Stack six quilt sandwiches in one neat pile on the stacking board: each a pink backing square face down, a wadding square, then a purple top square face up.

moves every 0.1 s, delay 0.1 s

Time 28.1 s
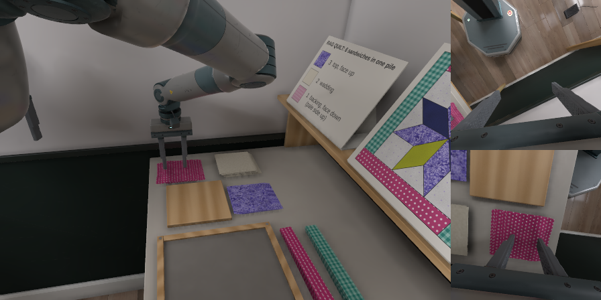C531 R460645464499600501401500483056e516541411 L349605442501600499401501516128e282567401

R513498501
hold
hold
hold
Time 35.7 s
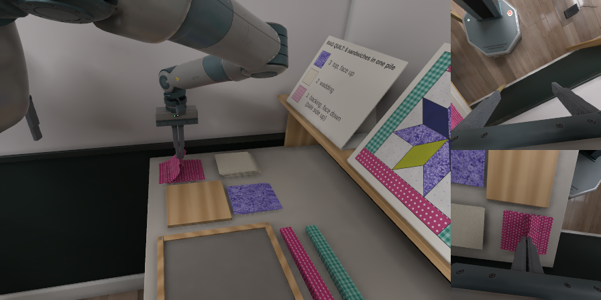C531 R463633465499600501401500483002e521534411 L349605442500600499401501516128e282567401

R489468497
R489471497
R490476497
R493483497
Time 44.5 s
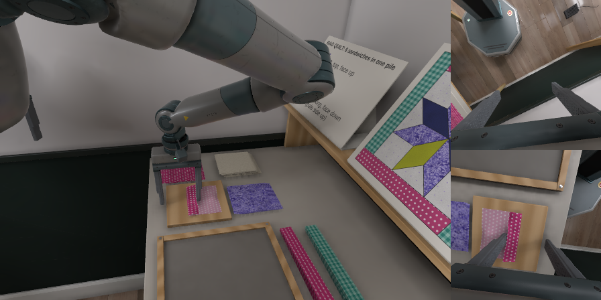C531 R468646421500600501401500484095e538541390 L350605442500600499401501516128e282567401

R487490497
R484491497
R481493496
R479495495
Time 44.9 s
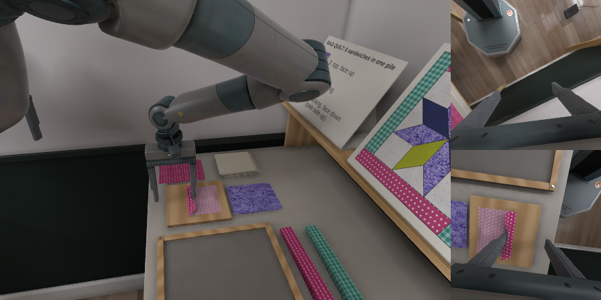C531 R464643420500600501401500484095e536541392 L349605442500600499401501516128e282567401

R477497495
R477498495
R483498497
hold
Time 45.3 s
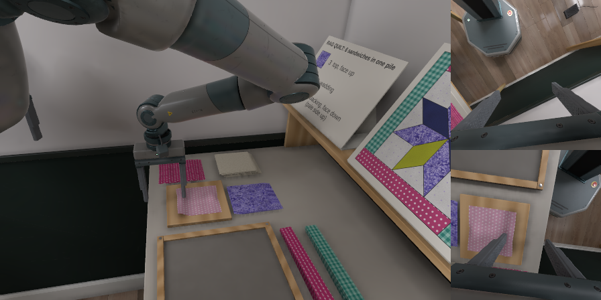C531 R457642419500600501401500484095e532543395 L349605442500600499401501516128e282567401

hold
hold
hold
R508495507500500500495
R516491516500500500490
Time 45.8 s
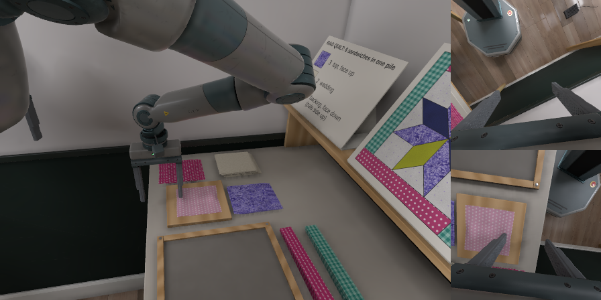C531 R456642419500600500401500484091e531543396 L349605442500600499401501516128e282567401

R526488526
R531486531500500501494
R536485535
R540485537500500500494
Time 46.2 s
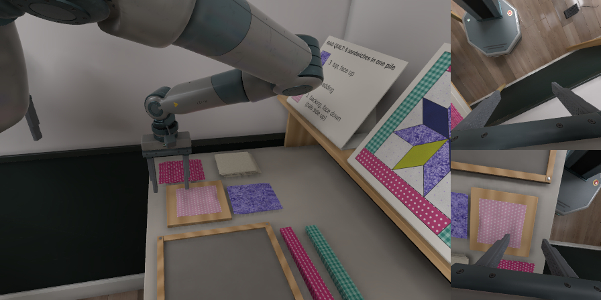C531 R465638428499600500401499484079e536537395 L349605442500600499401501516128e282567401

R542488540
R544491541500500500494
R546494543
R549496544500500500494e505485503
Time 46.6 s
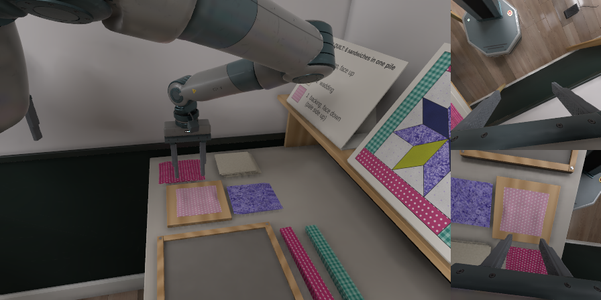C531 R478635441499600500401499483067e539531394 L349605442500600499401501516128e282567401

R552498545
R554501545501500499496
R554503544
R551505541
